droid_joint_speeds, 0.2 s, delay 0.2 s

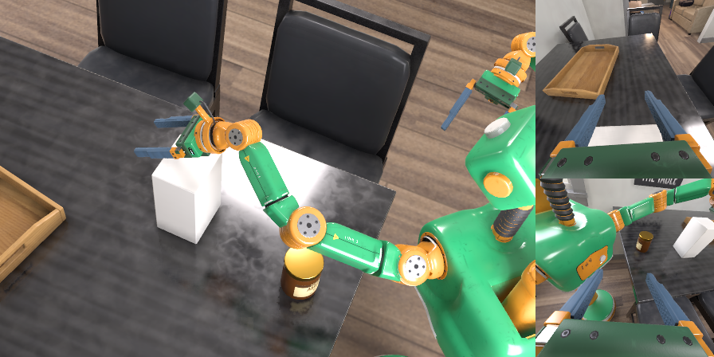R joints 118 43 -86 79 -16 96 -65, 279 -50 242, -43 73 -53, 85 52 4, 80. L joints 125 61 -100 52 56 -66 -146, 486 564 227, 59 63 -50, 72 -69 -2, 73. Torso joints 727. Camera -397 743 1349, 52 -27 -81, -36 -93 7

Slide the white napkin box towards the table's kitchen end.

[0.00, 0.00, 0.00, 0.00, 0.00, 0.00, 0.00, 0.00, -0.13, 0.21, 0.01, 0.28, -0.01, 0.10, 0.12, 0.05, 0.000]
